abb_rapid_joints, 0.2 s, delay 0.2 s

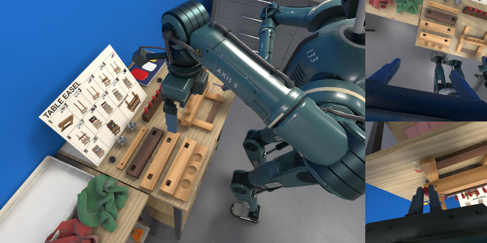R joints 60 39 -110 132 6 -89 -69, 359 -119 81, 65 1 -76, 7 100 7, 13. L joints -9 127 29 96 129 -101 22, 375 373 489, 0 0 -100, 0 -100 0, 110. Torso joints 423. Base. Camera 248 690 921, 21 -53 -82, -92 -39 1
T_ROB_R: MoveAbsJ [60.4,39.2,-110.0,131.9,6.3,-88.8,-69.1], vmax, fine, tool0;
T_ROB_R: g_MoveTo 12.8;
T_ROB_L: MoveAbsJ [-9.0,127.4,29.0,95.6,129.2,-100.6,22.3], vmax, fine, tool0;
T_ROB_L: g_MoveTo 110.0;
Set_torso [423.0];
Set_base [0.0,0.0,0.0];

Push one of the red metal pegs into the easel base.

T_ROB_R: MoveAbsJ [57.2,32.9,-113.9,125.0,0.1,-89.5,-70.3], vmax, fine, tool0;
T_ROB_R: g_MoveTo 0.0;
Set_base [-0.1,0.0,0.0];
